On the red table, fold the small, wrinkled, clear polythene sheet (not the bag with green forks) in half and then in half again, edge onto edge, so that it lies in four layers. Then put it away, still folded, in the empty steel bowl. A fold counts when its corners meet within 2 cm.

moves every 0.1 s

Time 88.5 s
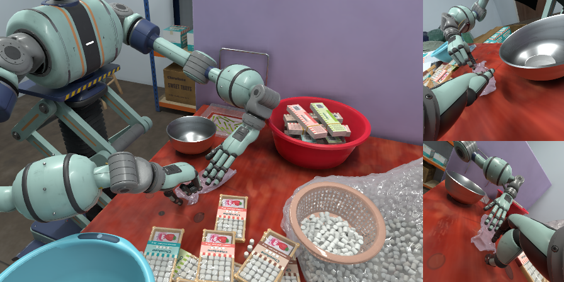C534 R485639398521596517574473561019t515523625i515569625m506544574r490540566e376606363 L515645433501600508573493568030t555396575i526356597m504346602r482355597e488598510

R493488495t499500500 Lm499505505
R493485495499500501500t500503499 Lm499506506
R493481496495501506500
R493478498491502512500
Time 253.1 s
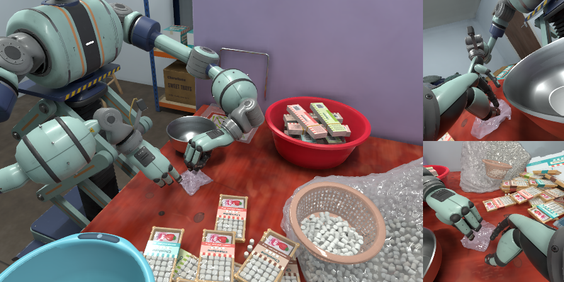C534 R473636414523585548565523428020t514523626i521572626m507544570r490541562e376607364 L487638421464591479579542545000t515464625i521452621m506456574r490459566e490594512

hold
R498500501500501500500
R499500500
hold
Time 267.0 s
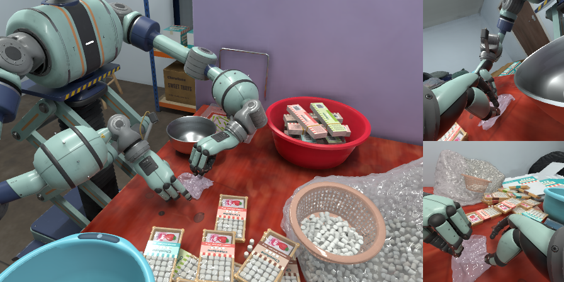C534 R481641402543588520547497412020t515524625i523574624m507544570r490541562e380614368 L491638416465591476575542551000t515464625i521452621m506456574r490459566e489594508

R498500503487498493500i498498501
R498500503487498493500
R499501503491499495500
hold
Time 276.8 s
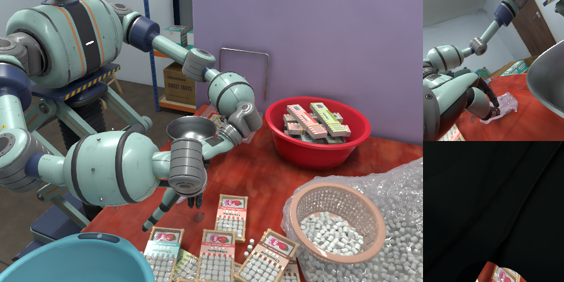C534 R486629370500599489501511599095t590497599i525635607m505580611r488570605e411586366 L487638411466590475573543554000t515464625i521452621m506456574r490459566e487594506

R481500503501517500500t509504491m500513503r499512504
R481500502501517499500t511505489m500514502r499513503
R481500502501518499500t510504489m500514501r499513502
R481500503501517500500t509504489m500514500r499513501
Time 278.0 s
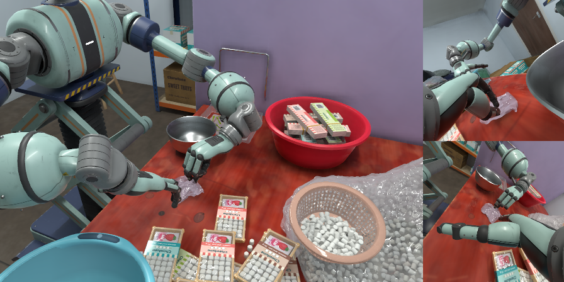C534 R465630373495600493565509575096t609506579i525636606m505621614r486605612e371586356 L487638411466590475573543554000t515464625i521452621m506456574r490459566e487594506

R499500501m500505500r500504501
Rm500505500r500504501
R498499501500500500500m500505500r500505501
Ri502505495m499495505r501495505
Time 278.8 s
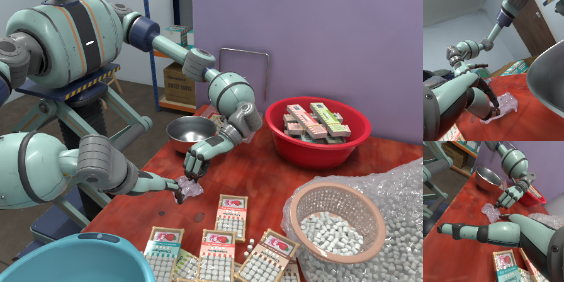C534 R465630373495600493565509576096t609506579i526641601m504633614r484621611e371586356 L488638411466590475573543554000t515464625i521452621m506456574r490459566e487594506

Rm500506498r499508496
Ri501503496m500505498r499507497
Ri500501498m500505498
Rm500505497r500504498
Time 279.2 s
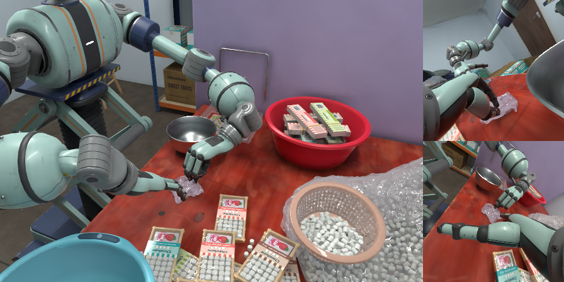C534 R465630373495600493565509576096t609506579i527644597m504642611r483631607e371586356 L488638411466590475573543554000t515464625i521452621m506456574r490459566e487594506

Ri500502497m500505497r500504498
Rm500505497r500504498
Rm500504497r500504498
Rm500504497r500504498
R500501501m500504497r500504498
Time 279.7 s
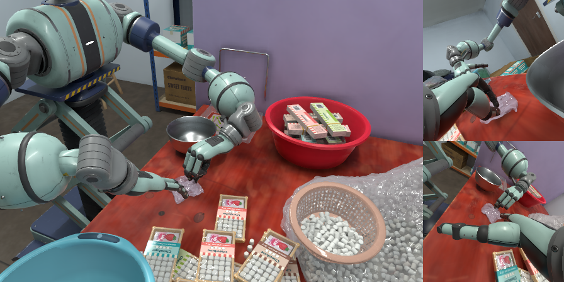C534 R465630373495600493565509576096t609506579i527644597m504648606r483637603e371586356 L488638411466590475573543554000t515464625i521452621m506456574r490459566e487594506

R506507504500495500500r500504497
R511513507500490500500m500503497r499504497e530511504
R514516509500488500500r499504496
R515515509500488500500r499503497
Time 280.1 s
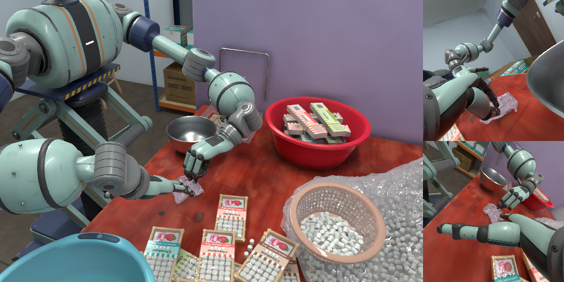C534 R469635375495600493556509583096t609506579i527644597m504653602r482643599e378589357 L488638411466590475573543554000t515464625i521452621m506456574r490459566e487594506

R511512510500492500500r500502498
R507507510500496500500
R504504510
R503504509
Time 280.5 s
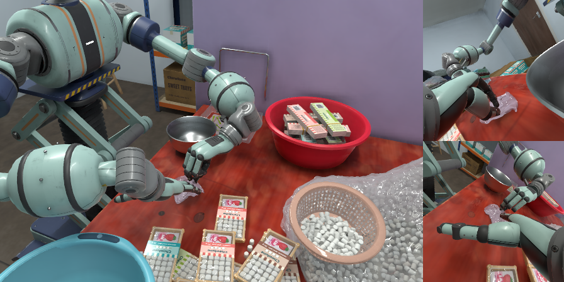C534 R474639379496600492549509587096t609506579i527644597m504653602r482645597e384592359 L487638411466590475573543554000t515464625i521452621m506456574r490459566e487594506

R502505507
R501507504
R500507502
R499507501
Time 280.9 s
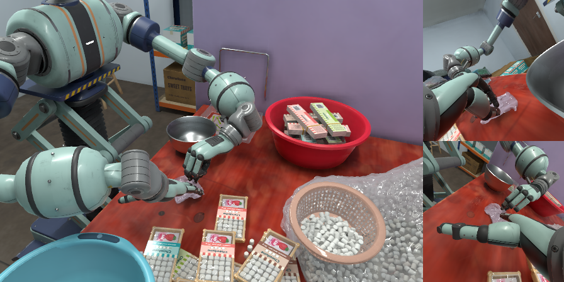C534 R475643381496600492549509587096t609506579i527644597m504653602r482645597e385593359 L488638411466590475573543554000t515464625i521452621m506456574r490459566e487594506

R499504501
hold
hold
hold
R498501500
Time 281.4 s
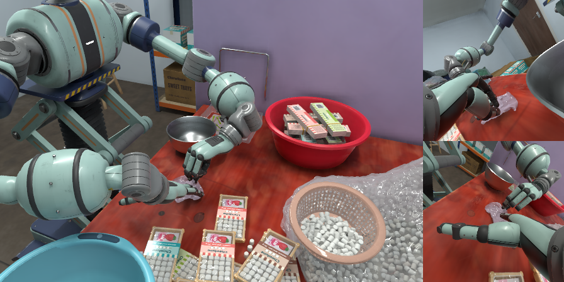C534 R475644381496600492549509587096t609506579i527644597m504653602r482645597e385594359 L487638411466590475573543554000t515464625i521452621m506456574r490459566e487594506

R498503500
R499503500
R499503501
R499503501
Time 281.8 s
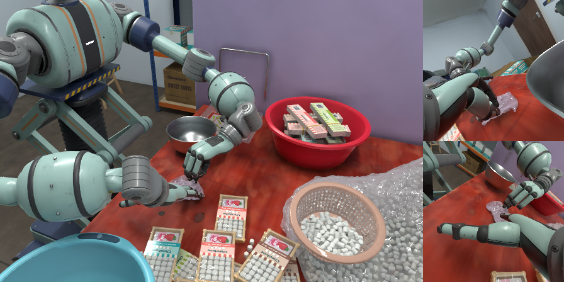C534 R474645381496600493549509587096t609506579i527644597m504654601r482645597e385594360 L487638411466590475573543554000t515464625i521452621m506456574r490459566e487594506

R499503501
hold
R499501500
hold
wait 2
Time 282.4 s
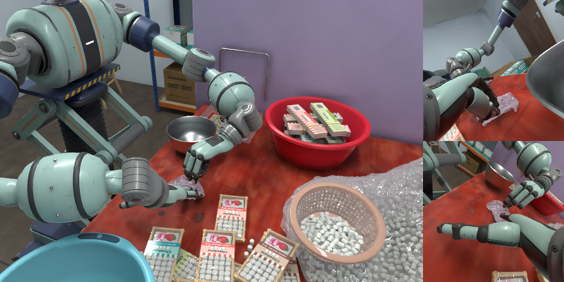C534 R475646381496600493549508587096t609506579i527644597m505655599r482645597e385595360 L487638411466590475573543554000t515464625i521452621m506456574r490459566e487594506

R499501500
R499502500
R499502501
R499502501
R498503501
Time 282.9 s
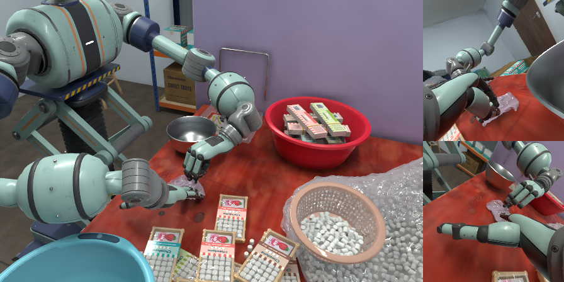C534 R475646381497600493549507587096t609506579i527644597m505656598r482645597e385595360 L487638411466590475573543554000t515464625i521452621m506456574r490459566e487594506

hold
hold
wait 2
L497498504500501499500
L497498507500502499500
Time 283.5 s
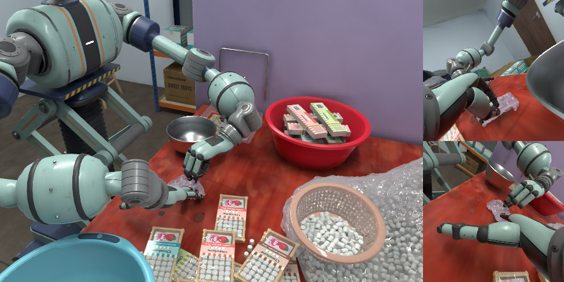C534 R475647382497600494549507587096t609506579i527644596m504656598r482645597e384595360 L487638411466591475573542554000t515464625i521452621m506456574r490459566e487594506

L497498508500502500500
L497498508500502500500
L497498507500503500500
L497498507501503500500
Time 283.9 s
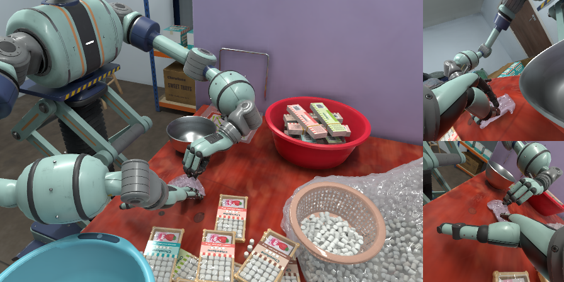C534 R475647382497600494549507587096t609506579i527644596m504656597r482645597e384595360 L487637414466591476575542551000t515464625i521452621m506456574r490459566e488594508

L496498507501503500500
R499501500 L497498508500503500500
L497498508500503500500
L497498507
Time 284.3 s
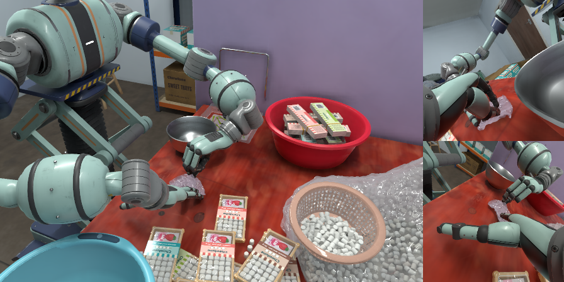C534 R475647382497600494549507587096t609506579i527644596m505657597r482645597e385595360 L486637416464591478577542548000t515464625i521453621m506456574r490459566e488594508

L497498505500501499500
hold
hold
hold
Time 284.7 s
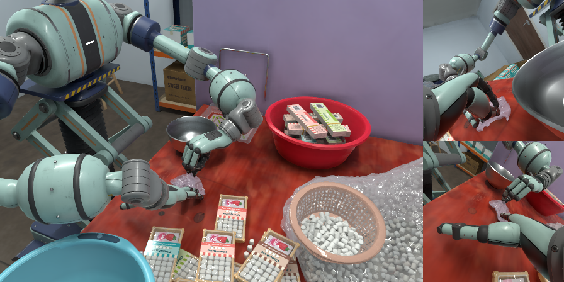C534 R475647382497600494549507587096t609506579i527644596m505657597r482645597e385595360 L486637417464591478578542547000t515464625i521453621m506456574r490459566e489594509

hold
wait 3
R497496498
R495491497
R494488497499501501500
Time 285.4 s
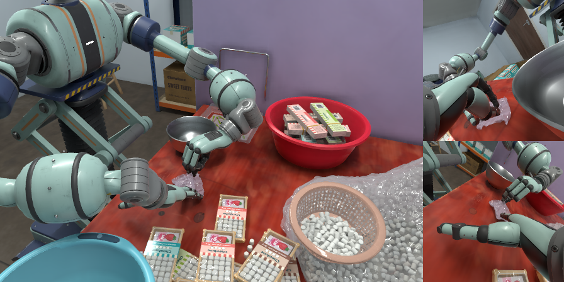C534 R474645381496600493549508587096t609506579i527645596m505654601r482645597e384594359 L486637417464591478578542547000t515464625i521453621m506456574r490459566e489594509

R493488498499503500500 L498499502500500500500
R487491501499508500500
R480494506500512500500
R477495509500515500500
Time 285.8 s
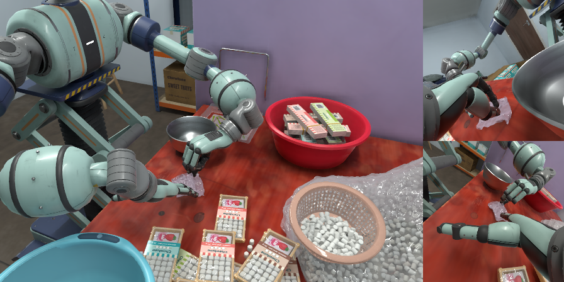C534 R469642381495600493558509581096t609506579i527645596m504653602r482645597e377591358 L486637417464591478578542547000t515464625i521453621m506456574r490459566e489594509

R477495510500515500500
R478495511500515499500
R479497512500515499500
R480499514500516500500
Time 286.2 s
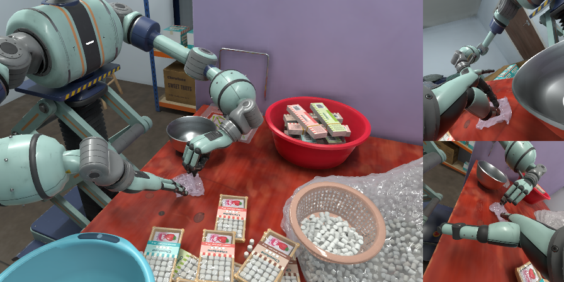C534 R461640385494600493573509568096t609506579i527645596m504653602r482645597e364586357 L486637417464591478578542547000t515464625i521453621m506456574r490459566e489594509

R481500517500515499500
R482501519501515499500
R483501519501515499500
R484501520500515499500
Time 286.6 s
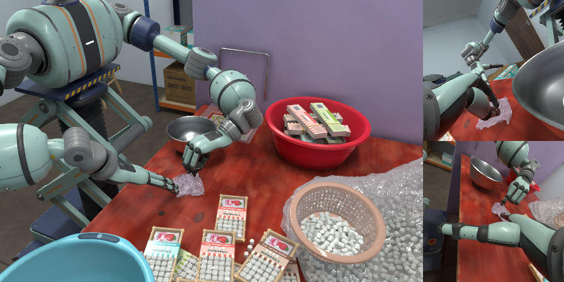C534 R452640393494600496588508547096t609506579i527645596m504653602r482645597e356582357 L486637417464591478578542547000t515464625i521453621m506456574r490459566e489594509

R486501519500514499500
R491500512501509499500
hold
R499500501500501500500
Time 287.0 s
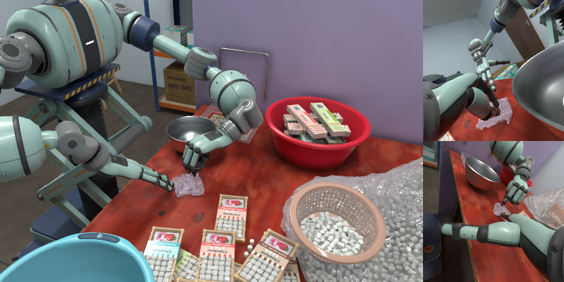C534 R449641399494600497593506535096t609506579i527645595m504653602r482645597e353580357 L486637417464591478578542547000t515464625i521453621m506456574r490459566e489594509

R499500500
hold
R499500501
R504503505499501498500
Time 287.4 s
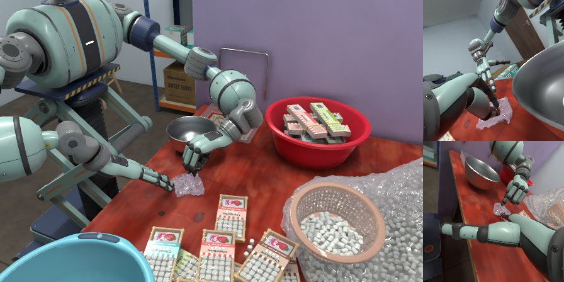C534 R449641399494600497594506534096t609506579i527645595m504653602r482645597e353580357 L486637417464591478578542547000t515464625i521453621m506456574r490459566e489594509

R508507509498503496500
R510508511498503495500i500501499
R509508509498503496500
R505508506
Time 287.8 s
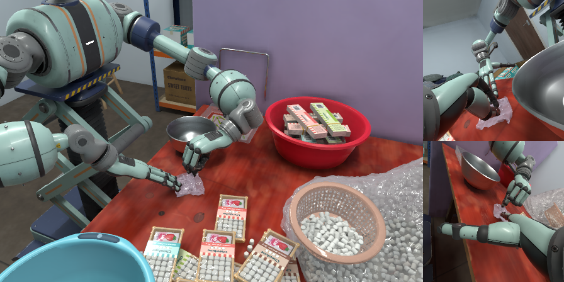C534 R453645403500600494595502530096t609506579i527646594m504653602r482645597e357586357 L486637417464591478578542547000t515464625i521453621m506456574r490459566e489594509

R501508502
R500509500499500499500i500499500
R499508501
R499505501i500498502
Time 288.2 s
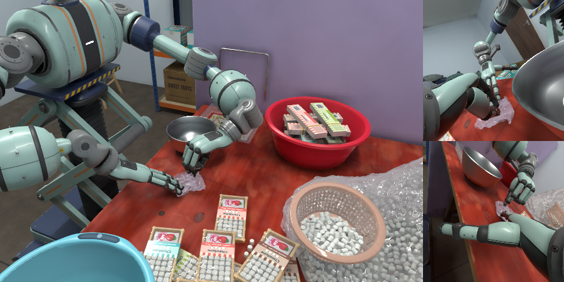C534 R454648403501600493595501530096t609506579i527645595m504655600r482645597e358588358 L486637417464591478578542547000t515464625i521453621m506456574r490459566e489594509

hold
hold
R498501500500500501500
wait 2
R499502500
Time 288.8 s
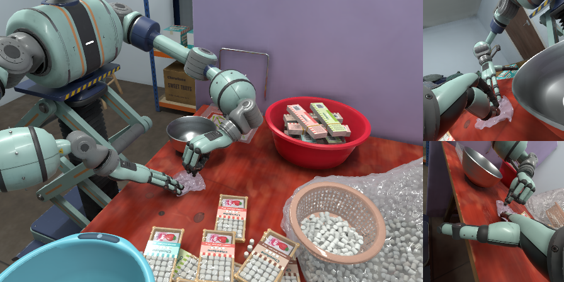C534 R454648403502600494595500530096t609506579i527644597m504655599r482645597e358588358 L486637417464591478578542547000t515464625i521453621m506456574r490459566e489594509

R499503500
hold
R498503500
R498504500
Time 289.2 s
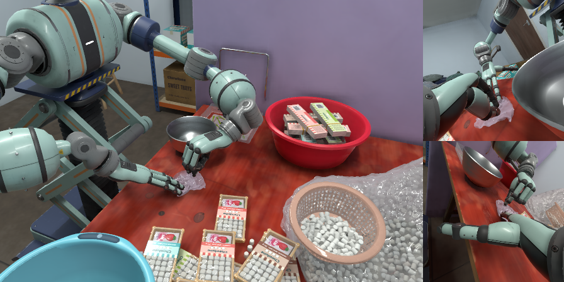C534 R454649403502600494595500530096t609506579i527644596m504656598r482645597e358588358 L486637417464591478578542547000t515464625i521453621m506456574r490459566e489594509

hold
hold
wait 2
R498504500
hold
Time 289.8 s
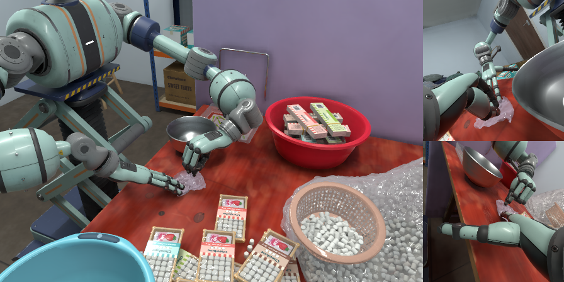C534 R454649403503600494595499530096t609506579i527645595m504657597r482645597e357588358 L486637417464591478578542547000t515464625i521453621m506456574r490459566e489594509

R498504499
R498504499
hold
hold
R498504500
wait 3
R498504499
hold
hold
L500499503
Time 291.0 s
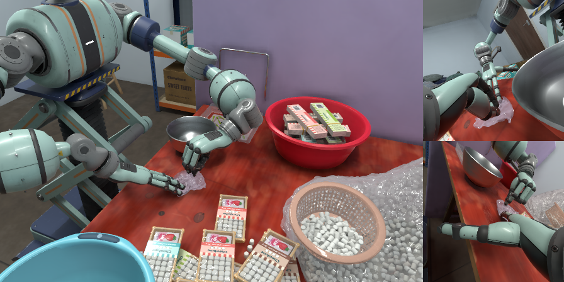C534 R454649403503600494595498530096t609506579i527645595m504657597r482645597e357588358 L486637417464591478578542547000t515464625i521453621m506456574r490459566e489594509

L502499504500501500500
L502500504
L501500503
L502500504
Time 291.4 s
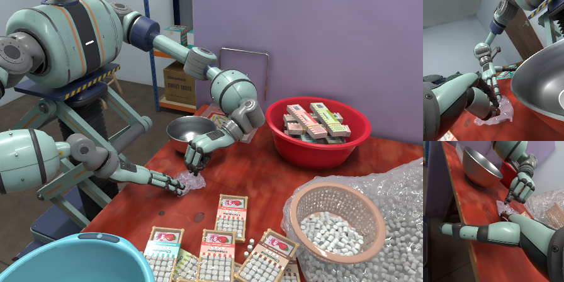C534 R454649403503600494595498530096t609506579i527645595m504657597r482645597e357588358 L488637418464591479578542546000t515464625i521453621m506456574r490459566e488594508

L502499504500501500500
L502499504
L501499504
L501500504
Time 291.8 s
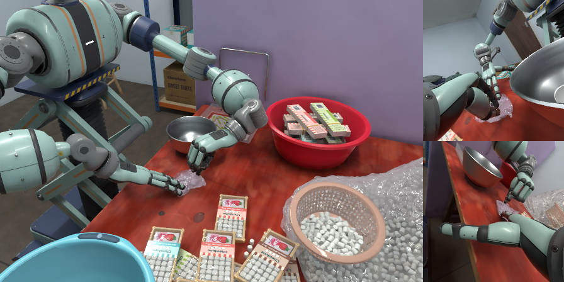C534 R454649403503600494595498530096t609506579i527645595m504657596r482645597e357588358 L489637419463591479578542545000t515464625i521453621m506456574r490459566e488593507

L502500505
L502499505500501500500
L501499504
hold
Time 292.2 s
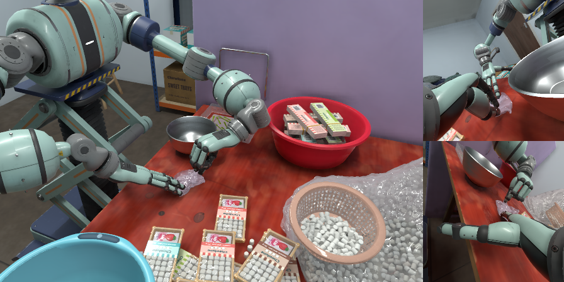C534 R454649403503600494595499530096t609506579i527645594m504657596r482645597e357588358 L491638420463591479579542545000t515464625i521452621m506456574r490459566e488593506

hold
hold
hold
L497499504
L497500506500501500500
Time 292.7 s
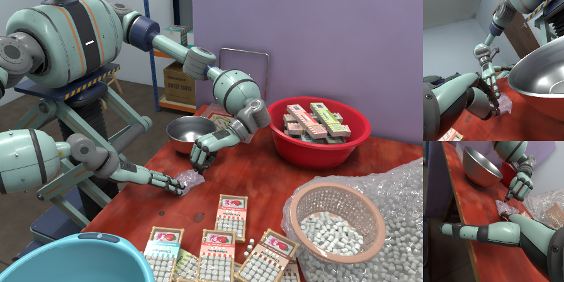C534 R454649403503600494595499530096t609506579i527645594m504657596r482645597e357588358 L491638420463591479579542545000t515464625i521452621m506456574r490459566e488593507

L497500507500502500500
L496500506
L496500506500502499500
L496500507
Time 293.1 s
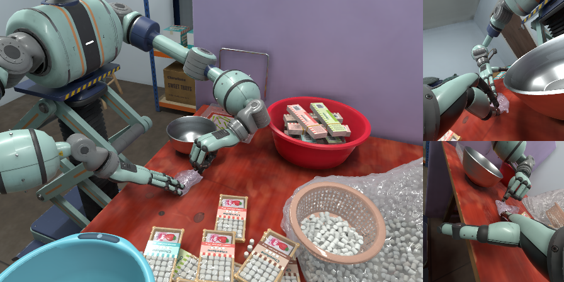C534 R454649403503600494595499531096t609506579i527645594m504658596r482645597e357588358 L491638422463591480580542542000t515464625i521452621m506456574r490459566e488594508

L496499506500501500500
L496500506500501500500
hold
hold
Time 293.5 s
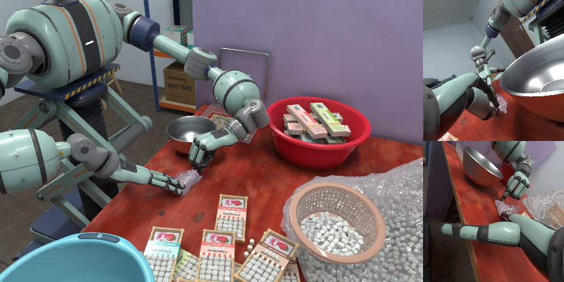C534 R454649403503600494595499531096t609506579i527645594m504658596r482645597e357588358 L490639423463591481581542541000t515464625i521452621m506456574r490459566e489594509

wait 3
Li500488505
Li499489503
Li499490502
Li500491501
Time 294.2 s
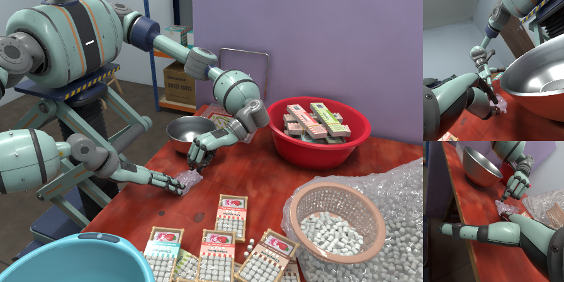C534 R454649403503600494595499531096t609506579i527645594m504658596r482645597e357588358 L490639423463591481581542541000t516462625i520441624m506456574r490459566e489594509

Li500489501
Li501489501
hold
hold
